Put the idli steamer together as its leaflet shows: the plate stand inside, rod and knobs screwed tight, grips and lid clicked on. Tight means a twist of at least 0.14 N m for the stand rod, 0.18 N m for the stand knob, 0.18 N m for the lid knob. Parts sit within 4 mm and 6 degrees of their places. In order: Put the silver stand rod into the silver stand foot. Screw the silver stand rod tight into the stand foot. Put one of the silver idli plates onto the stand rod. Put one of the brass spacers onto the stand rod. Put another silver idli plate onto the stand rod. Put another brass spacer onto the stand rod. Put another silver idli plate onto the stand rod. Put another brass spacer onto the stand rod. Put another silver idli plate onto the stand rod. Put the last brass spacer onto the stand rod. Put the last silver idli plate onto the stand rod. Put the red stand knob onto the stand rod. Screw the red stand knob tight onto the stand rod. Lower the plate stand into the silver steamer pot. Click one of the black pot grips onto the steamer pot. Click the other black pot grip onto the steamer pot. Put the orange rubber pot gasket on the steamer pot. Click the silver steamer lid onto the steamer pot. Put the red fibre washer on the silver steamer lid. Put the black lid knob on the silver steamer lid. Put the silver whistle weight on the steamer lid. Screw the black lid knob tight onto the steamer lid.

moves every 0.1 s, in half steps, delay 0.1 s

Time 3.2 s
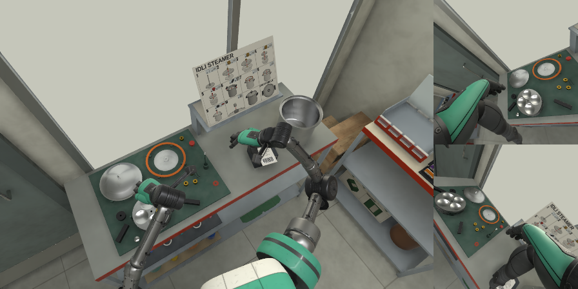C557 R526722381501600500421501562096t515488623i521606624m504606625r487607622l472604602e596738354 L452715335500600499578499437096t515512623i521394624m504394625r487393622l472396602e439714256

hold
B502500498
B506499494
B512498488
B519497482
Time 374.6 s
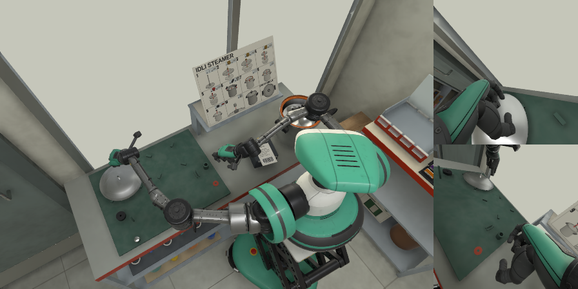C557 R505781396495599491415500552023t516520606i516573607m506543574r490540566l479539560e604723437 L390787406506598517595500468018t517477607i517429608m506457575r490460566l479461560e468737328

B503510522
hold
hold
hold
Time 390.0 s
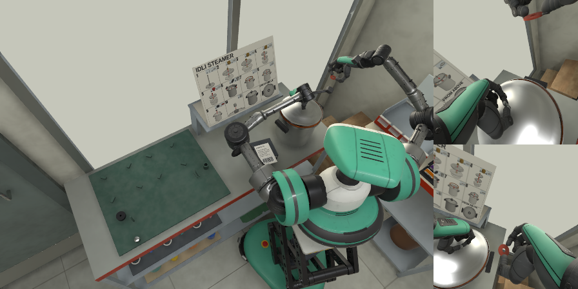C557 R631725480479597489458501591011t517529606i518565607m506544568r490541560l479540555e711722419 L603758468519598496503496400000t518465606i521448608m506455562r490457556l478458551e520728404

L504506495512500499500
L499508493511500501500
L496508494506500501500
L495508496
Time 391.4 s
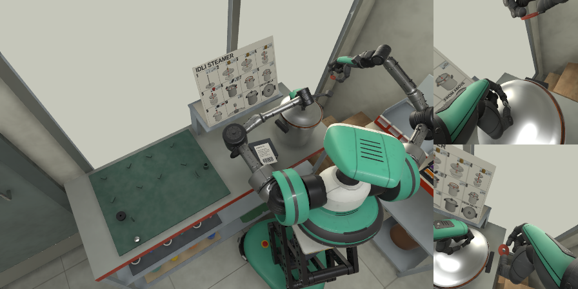C557 R631725480479597489458501591011t517529606i518565607m506544568r490541560l479540555e711722419 L602757468520598503503503400000t518465606i521448608m506455562r490457556l478458551e518730403

L501478498
hold
hold
hold
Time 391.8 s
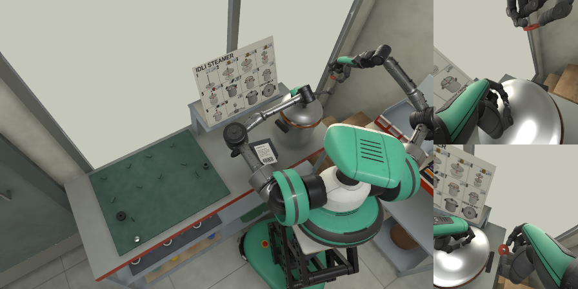C557 R631725480479597489458501591011t517529606i518565607m506544568r490541560l479540555e711722419 L602754468520598503502503400000t519465607i522448608m506455562r490457556l478458551e519728403

hold
L501500498494500499500
L502504501487500499500
L502506501485500500500
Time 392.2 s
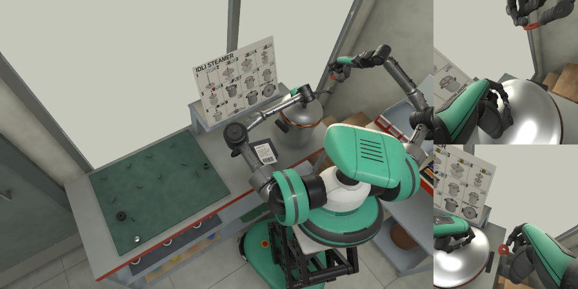C557 R631725480479597489458501591011t517529606i518565607m506544568r490541560l479540555e711722419 L602754467520598500503500400000t519465607i522448608m506455562r490457556l478458551e519728403

L502506501487500500500
L500508500491500500500
L501512498
L503508503e502498501
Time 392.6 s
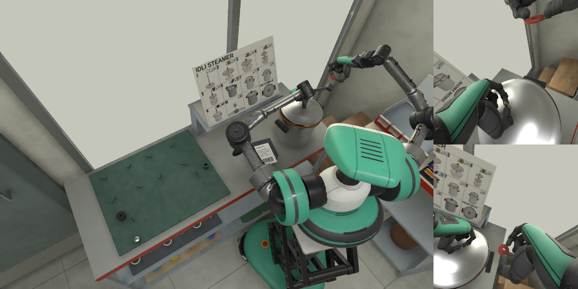C557 R631725480479597489458501591011t517529606i518565607m506544568r490541560l479540555e711722419 L603757467520598492503491400000t519465607i522448608m506455562r490457556l478458551e521728405

L505502509e504494502
L504502506506500501500
L502508496511500501500
L499510493512500499500
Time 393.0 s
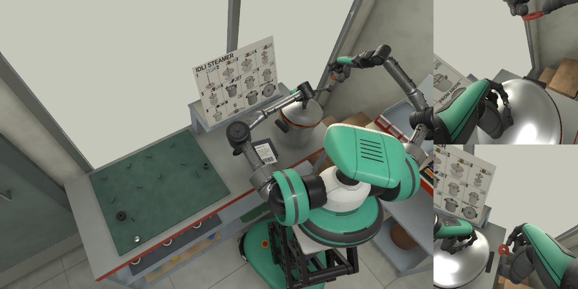C557 R631725480479597489458501591011t517529606i518565607m506544568r490541560l479540555e711722419 L604758468519598495502494400000t519465607i522448608m506455562r490457556l478458551e522728405

L496510494509500500500t503491495i499509493
L495508496
L499506497
L501504498i501508494
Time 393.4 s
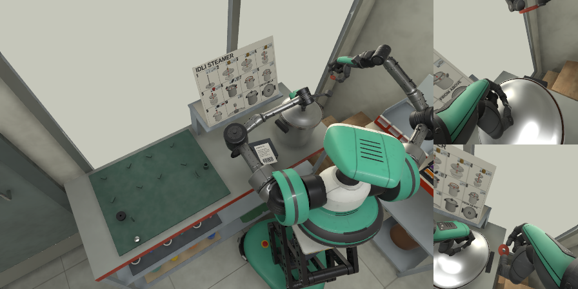C557 R631725480479597489458501591011t517529606i518565607m506544568r490541560l479540555e711722419 L603760468520598500502499400000t519465607i520448608m506455562r490457556l478458551e519730404

hold
Lt502491496i501507496
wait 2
Lt501495498i501503498
L501502498500498500500t500500499i500501500
Lt500501500i500499500
L501500498500500504500t500502500i499498500
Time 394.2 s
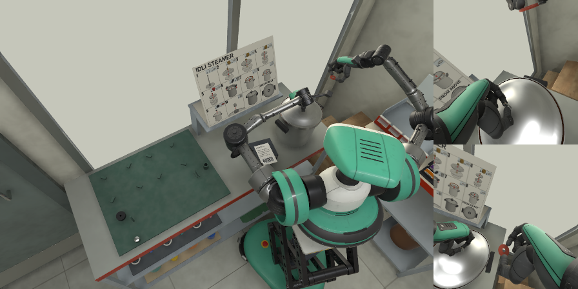C557 R631725480479597489458501591011t517529606i518565607m506544568r490541560l479540555e711722419 L603761467520598500503499400000t519466607i519448608m506455562r490457556l478458551e519730403

L500498496501502522500t500503500i499497500
L500496496500502538500t500503500
L501502498500500529500t499507500i498489500m500501504r500501502l500501503
L501512498t498511501i498484500m500500505r500502506
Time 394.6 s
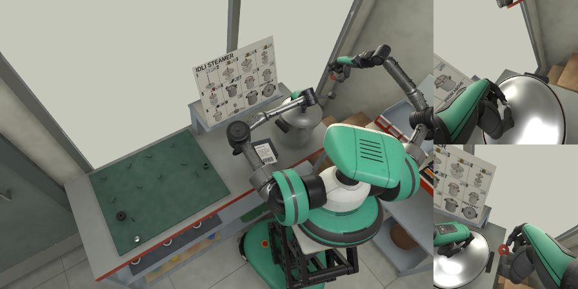C557 R631725480479597489458501591011t517529606i518565607m506544568r490541560l479540555e711722419 L602761467506600500502500400003t519469607i519445608m506455562r490457556l478458551e523727406

L498516499501500503500t497513501i498483500m500502507r500501505l501502506
L496516498t499508501m500501507l500501503
L498516499t499503499r500500502l500500503
L500520500m500500504r500500502l500500502
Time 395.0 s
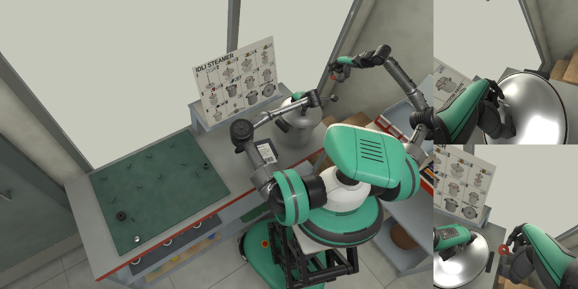C557 R631725479479597489458500591011t517529606i518565607m506544568r490541560l479540555e711722419 L602763467501600501502501400022t517480606i517427607m506457571r490459562l478460556e525727406

L500522500r500500502
L498526499i500498501r500500502
L497526501497500501500t500503501l501500501
L499524502t500504501r500501501
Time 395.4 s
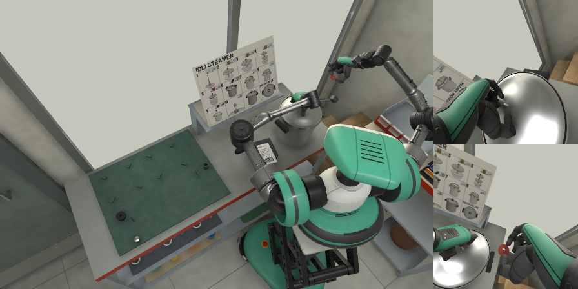C557 R631725479479597490458500591011t517529606i518565607m506544568r490541560l479540555e711722419 L602764467501600501502501400022t516479605i517426606m506457574r490459564l478460558e525727406

Li499498502r500501501
Lt500505502r500501501l500501501
hold
Li499497503
L500520500t501506502
L500492500e500488500
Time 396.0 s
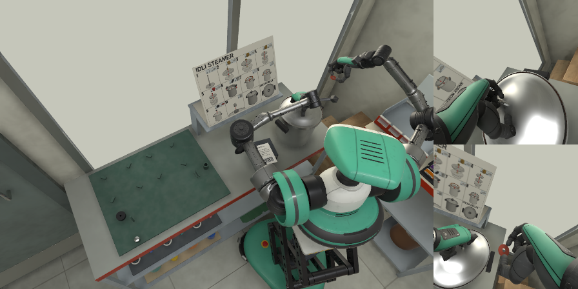C557 R631725479479597490458500591011t517529606i518565607m506544568r490541560l479540555e711722419 L602764467501600501502501400022t516479606i517426607m506457574r490460566l479461560e525727406

R497504503 L496458500500500500500e499472497
R479518493501500498500 L478420501t500501500e489464491
R459536479502500496500 L455400497501502498500t499497499i500501499e471460478
R434560466502500492500 L429412496501514489500i500502498e445486466
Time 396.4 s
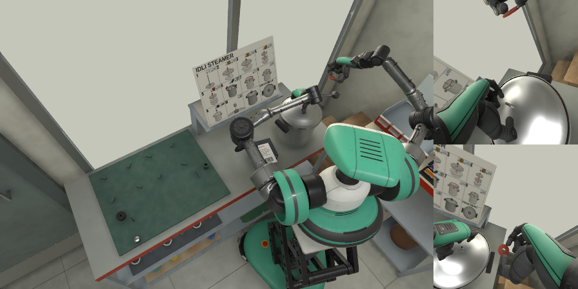C557 R629727479479597490458500591011t517529606i518565607m506544568r490541560l479540555e711722419 L601755467500600501503501400029t517484607i516424609m506457574r490460566l479461560e524723406

R417574460502502490500 L411436501498528479500e419512450
R411582459502502490500 L394486506494538469500t500499500e405550434
R415574464503500493500 L392526510493542466500e413566430
R436560471502500495500 L425570505496532474500e439568441
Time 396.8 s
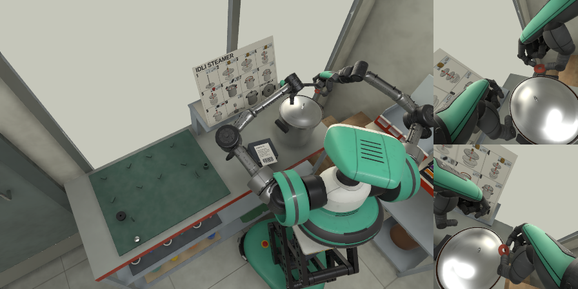C557 R612743470485599492458501591011t517529606i518565607m506544568r490541560l479540555e704725425 L580744467517598497481500402025t516481607i516425607m506457574r490460566l479461560e504728392

R462540478 L467594500499516488500e466556463
R485518489 L494584499499504497500
R497506497500500500500 L500558500
L500528500
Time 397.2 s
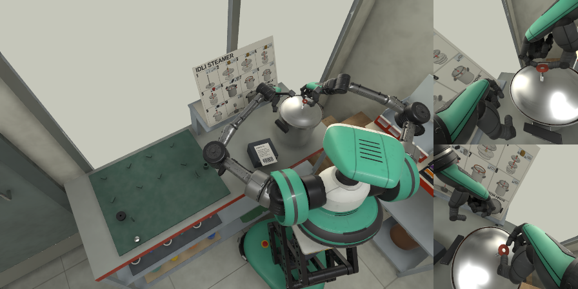C557 R604750467487599493458501591011t517529606i518565607m506544568r490541560l479540555e701726427 L573759468525597493470501404025t516481607i516425607m506457574r490460566l479461560e500736387

hold
hold
hold
L503500499
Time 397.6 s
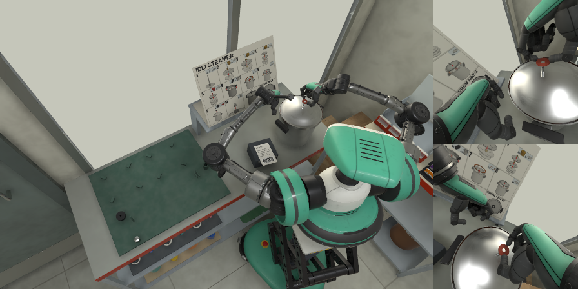C557 R604750467487599493458501591011t517529606i518565607m506544568r490541560l479540555e701726427 L573762468525597493471501404025t516481607i516425607m506457574r490460566l479461560e499738386

hold
hold
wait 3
R503500499
L502498501
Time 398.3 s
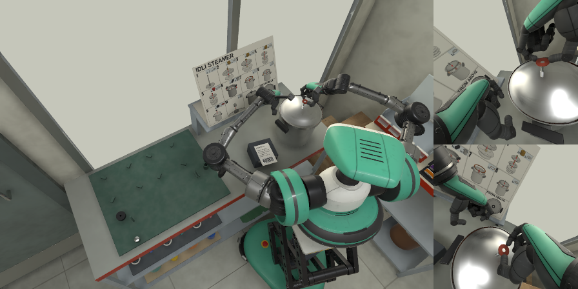C557 R604750467487599493458501591011t517529606i518565607m506544568r490541560l479540555e701726427 L574763468525597493471501404025t516481607i516425607m506457574r490460566l479461560e499738386

hold
R500500500
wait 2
R500504500
R498506499
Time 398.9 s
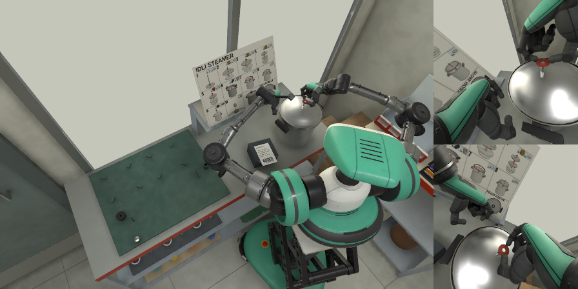C557 R605751467487599493458501591011t517529606i518565607m506544568r490541560l479540555e702727427 L574762468525597493471501404025t516481607i516425607m506457574r490460566l479461560e500738386

R498508499499500502500
R498510499
R498510499
R498510499
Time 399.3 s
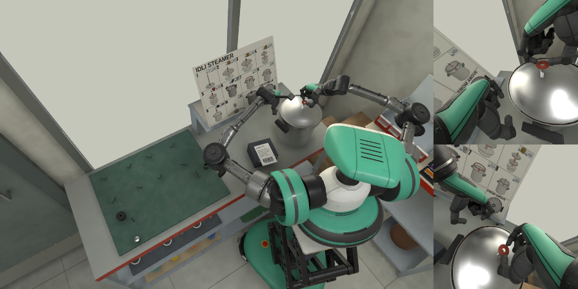C557 R604752467487599492458501591011t517529606i518565607m506544568r490541560l479540555e702727426 L574762468525597493471501404025t516481607i516425607m506457574r490460566l479461560e500738386

R500510500498500499500
R500510500
hold
hold
